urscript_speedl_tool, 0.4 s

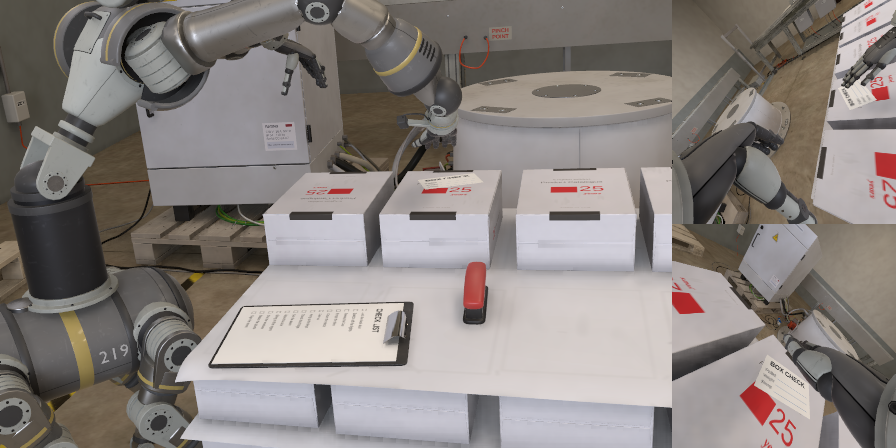R 164 455 1623, 0 100 9, 4 -9 100, 26, tips 50 85 63, 22 120 82, 4 129 86, -15 121 82, -33 101 75. L -97 294 1791, 0 100 0, -84 0 -54, 81, tips 13 10 103, 18 -89 104, 3 -89 105, -11 -90 102, -24 -88 86. Camera 1222, -3 33 94, 100 9 0

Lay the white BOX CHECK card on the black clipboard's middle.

speedl(in_tool([-0.009, -0.005, 0.036, -0.08, -0.01, 0.02]), a=5) # right
rq_move(176) # right
set_thumb([-0.004, 0.004, -0.003]) # right
set_index([0.000, 0.000, 0.000]) # right
set_middle([0.000, 0.000, 0.000]) # right
set_ring([0.000, 0.000, 0.000]) # right
set_little([0.000, 0.000, 0.000]) # right
speedl(in_tool([0.000, 0.000, 0.000, 0.00, 0.00, 0.00]), a=5) # left
rq_move(0) # left
set_thumb([0.000, 0.000, 0.000]) # left
set_index([0.000, 0.000, 0.000]) # left
set_middle([0.000, 0.000, 0.000]) # left
set_ring([0.000, 0.000, 0.000]) # left
set_little([0.000, 0.000, 0.000]) # left
